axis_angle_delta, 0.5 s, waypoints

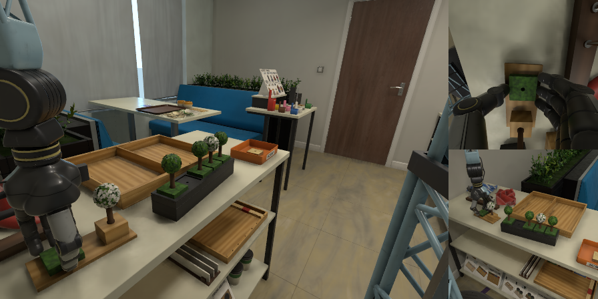R 537 -54 35, 1 0 -100, 89 -46 1, 52, tips 0 -39 175, 30 37 178, 0 37 178, -30 37 178. Camera 175 214 364, 19 -92 -34, -97 -22 4

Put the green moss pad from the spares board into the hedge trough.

position: -0.1 -0.1 2.7; gripper: 3.7; thumb: 0.0 1.0 -0.2; index: 0.0 -0.6 -0.1; middle: 0.0 -0.6 -0.1; ring: 0.0 -0.6 -0.1
